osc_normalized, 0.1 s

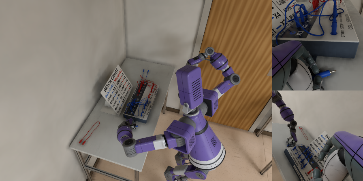R 290 -380 419, 16 22 -96, 58 77 27, 10, tips 17 29 107, 18 65 107, 6 43 75, -10 41 66. L 488 98 0, -32 -33 -89, -71 70 0, 0, tips 18 -35 107, 19 -56 109, 7 -43 65, -10 -41 57. Base. Camera -159 900 1466, 44 -56 -70, -79 -61 -1

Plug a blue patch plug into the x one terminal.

[0.000, 0.000, 0.000, 0.000, 0.000, 0.000, 0.78, 0.000, 0.000, 0.000, 0.000, 0.000, 0.000, 0.000, 0.000, 0.000, 0.000, 0.000, 0.000, 0.000, 0.000, 0.000, 0.000, 0.000, 0.000, 1.00, 0.000, 0.000, 0.000, 0.000, 0.000, 0.000, 0.000, -0.006, -0.005, 0.000, -0.006, -0.006, 0.000, 0.000, 0.000]
